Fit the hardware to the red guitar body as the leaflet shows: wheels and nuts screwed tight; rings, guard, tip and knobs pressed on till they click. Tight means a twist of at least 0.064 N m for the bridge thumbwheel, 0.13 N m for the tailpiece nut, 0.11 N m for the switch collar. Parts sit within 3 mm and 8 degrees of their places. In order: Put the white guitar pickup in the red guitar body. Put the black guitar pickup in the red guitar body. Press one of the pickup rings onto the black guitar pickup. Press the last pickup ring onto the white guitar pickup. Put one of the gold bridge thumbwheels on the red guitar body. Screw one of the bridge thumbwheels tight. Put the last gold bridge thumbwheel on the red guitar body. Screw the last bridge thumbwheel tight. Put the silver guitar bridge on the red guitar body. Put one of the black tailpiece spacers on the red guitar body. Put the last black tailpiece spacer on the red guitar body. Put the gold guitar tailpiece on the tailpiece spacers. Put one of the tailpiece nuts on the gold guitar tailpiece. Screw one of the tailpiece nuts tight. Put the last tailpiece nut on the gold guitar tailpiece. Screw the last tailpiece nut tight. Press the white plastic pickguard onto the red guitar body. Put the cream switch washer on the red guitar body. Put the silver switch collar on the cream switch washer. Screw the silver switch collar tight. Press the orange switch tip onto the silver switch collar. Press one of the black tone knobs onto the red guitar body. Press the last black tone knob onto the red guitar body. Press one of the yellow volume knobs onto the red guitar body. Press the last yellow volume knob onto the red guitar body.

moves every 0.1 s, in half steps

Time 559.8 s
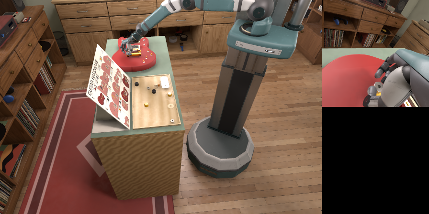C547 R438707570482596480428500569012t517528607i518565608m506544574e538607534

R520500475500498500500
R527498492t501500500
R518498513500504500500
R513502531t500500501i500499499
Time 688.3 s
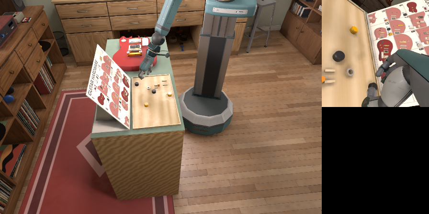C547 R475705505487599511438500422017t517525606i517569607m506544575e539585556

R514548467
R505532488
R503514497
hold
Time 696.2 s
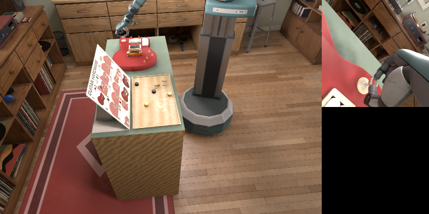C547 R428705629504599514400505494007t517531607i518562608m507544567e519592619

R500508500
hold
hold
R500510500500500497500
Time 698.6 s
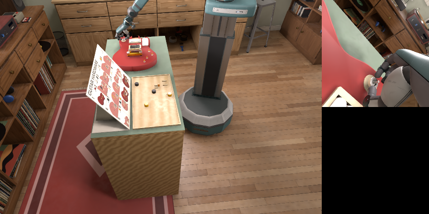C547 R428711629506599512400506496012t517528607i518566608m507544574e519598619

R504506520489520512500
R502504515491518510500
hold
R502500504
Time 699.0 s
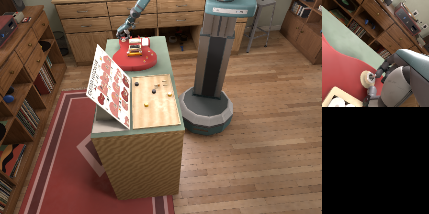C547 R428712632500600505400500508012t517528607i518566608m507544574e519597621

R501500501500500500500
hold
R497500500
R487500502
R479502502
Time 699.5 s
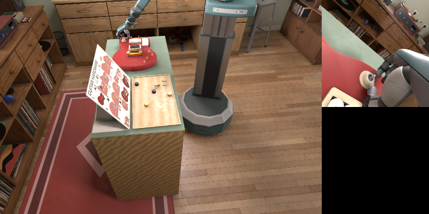C547 R427712632501600505400500508012t517528607i518566608m507544574e519598621

R488502495
R504500487500498500500
R511498483
R509498481500498500500t502501500
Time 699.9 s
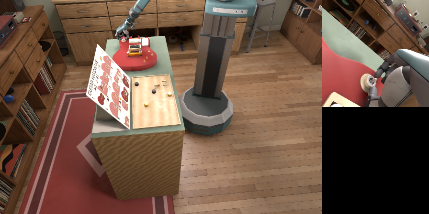C547 R427712631501600505400500507013t516527607i518566608m507544574e519599620

R512500487
R515500495t502501499
R516500506
R513500512500502500500
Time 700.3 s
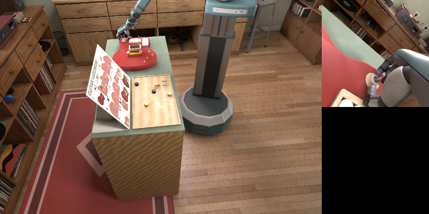C547 R429712629500600505400500506011t518529606i518566608m507544574e519596620

R515502516
R512502517500502500500i500497499
R486502512
R459500506t499499501
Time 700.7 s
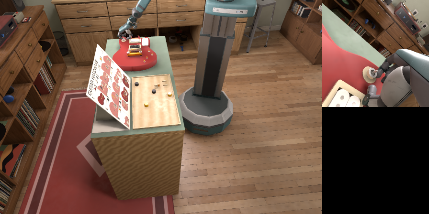C547 R430712632501600505400500508011t519529606i518566608m507544574e519596621

R466500496
R495500487500498500500
R509498481i500501500
R509498481501498501500
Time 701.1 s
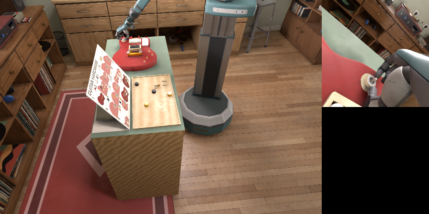C547 R427712631501600505400501507012t516527607i518565608m507544574e519599620

R511500488
R515500495t501501499
R516500506
R513500512500502500500
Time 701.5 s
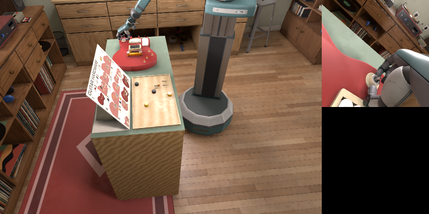C547 R429712629500600505400500506012t518529606i517567608m507544574e519596620

R513502515500504500500
R512500514i500498499
R486502512t500499501i500497499
R459500506
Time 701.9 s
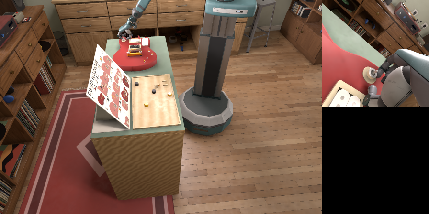C547 R431712632501600505400500508012t518529606i517567608m507544574e519596621

R467500497i500499500
R495498487500498500500
R509498481i500501500
R509498481501498501500
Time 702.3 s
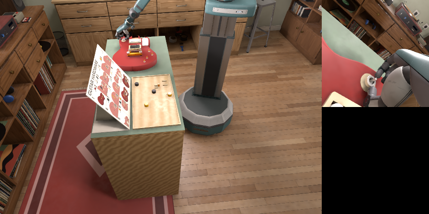C547 R427712631501600505400500507012t517527607i517565608m507544574e519598620

R511500488t501501499
R515500495500500500500
R517500505
R513500512500502500500
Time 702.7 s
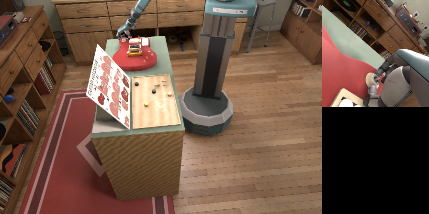C547 R429712629500600505400500507012t518529606i517567608m507544574e519596620

R513502515
R513502515500502500500i500497500
R499502510
R482500505t499499501
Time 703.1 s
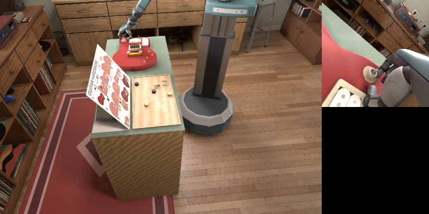C547 R431712632501600505400500508011t518528606i517566608m507544574e519595621

R480500501
hold
Ri500501500
hold
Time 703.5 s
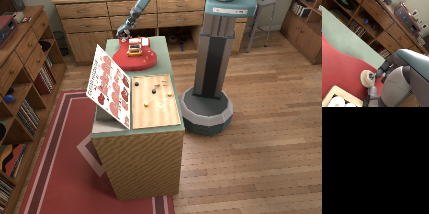C547 R428712632501600505400500508012t517528607i517565608m507544574e519597621

R497500500
R486498501
R477498501
R488498495
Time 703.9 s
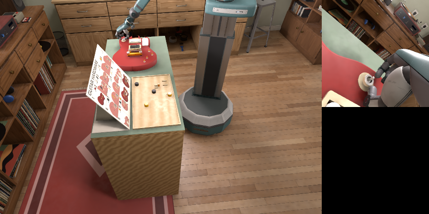C547 R426712632501600505400500508012t517528607i517566608m507544574e519599621

R504500487500498500500
R509498481t501500500
R508500483500498500500
R512500487500498500500t503501499
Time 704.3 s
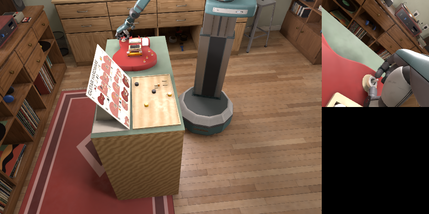C547 R427712630501600505400500507013t516527607i517566608m507544574e519598620

R515500495
R514500505
R512500514500502500500
R515500516500504500500
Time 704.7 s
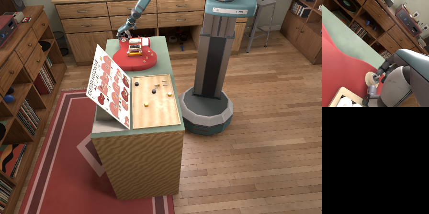C547 R429712630500600505400500507012t519529606i517567608m507544574e519596620

R513500515t499500500
R486500509i500498499
R458500505i500498499
R467500497i500499500
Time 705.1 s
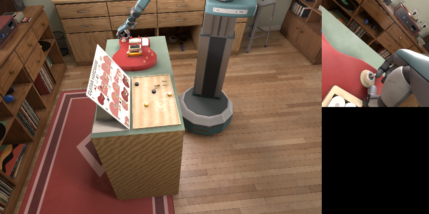C547 R427712632501600505400500508011t518529606i517566607m507544574e519598621

R494500489500498500500
R508498483
R509498481501496501500
R511500485t502500500
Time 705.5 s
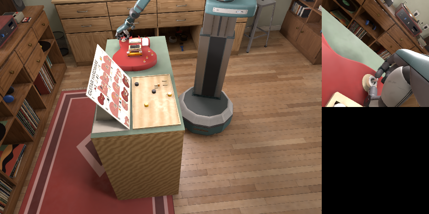C547 R427712630501600505400500506012t516528606i517566608m507544574e519598620

R515500495500500500500
R516498506
R513500512500502500500
R513502515500504500500
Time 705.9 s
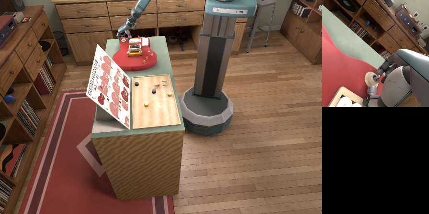C547 R429711630500600505400500506012t518528606i517567608m507544574e519595620

R513500515
R502500510t499499500
R483500504
R482500499i500499499
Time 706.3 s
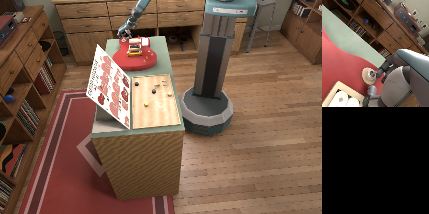C547 R429712632501600505400500508012t517528606i517566608m507544574e519596621

R492500500
hold
hold
R497500500490514502500
